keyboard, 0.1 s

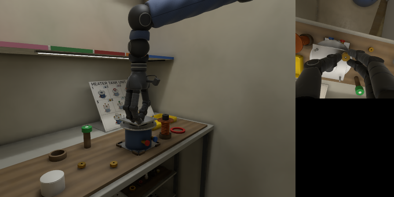R -34 188 658, 0 100 0, -54 0 -84, 13, tips 0 -19 176, 15 17 178, -15 17 178. Base. Camera 344, 0 17 99, 100 -1 0

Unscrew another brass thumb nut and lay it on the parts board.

> q11 x13
